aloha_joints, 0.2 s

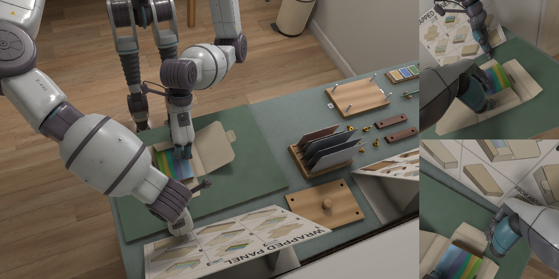R joints 100 21 -113 65 101 -67 42, 740 -70 28, -67 2 -74, 74 3 -67, 0, tips 30 54 100, 26 58 153, 8 55 93. L joints 32 13 -38 120 2 -98 46, 558 -22 57, -8 -9 -99, -100 -5 8, 32, tips 21 -32 153, 30 -84 154, 6 -84 154. Torso joints 525. Base. Camera 1028 -133 940, -46 22 -86, 30 95 8
[0.559, 0.223, -0.663, 2.096, 0.027, -1.707, 0.796, 0.27, 0.021, -0.032, 0.153, 0.030, -0.084, 0.154, 0.006, -0.084, 0.154, 1.743, 0.370, -1.968, 1.141, 1.757, -1.171, 0.724, 0.00, 0.030, 0.054, 0.100, 0.026, 0.058, 0.153, 0.008, 0.055, 0.093, 0.525, 0.000, 0.000, 0.000]

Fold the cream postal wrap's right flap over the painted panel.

[0.550, 0.225, -0.655, 2.075, 0.046, -1.679, 0.794, 0.37, 0.021, -0.031, 0.153, 0.030, -0.084, 0.154, 0.005, -0.108, 0.160, 1.748, 0.378, -1.977, 1.163, 1.756, -1.164, 0.736, 0.00, 0.030, 0.055, 0.099, 0.026, 0.060, 0.154, 0.008, 0.055, 0.093, 0.524, 0.000, 0.000, 0.000]
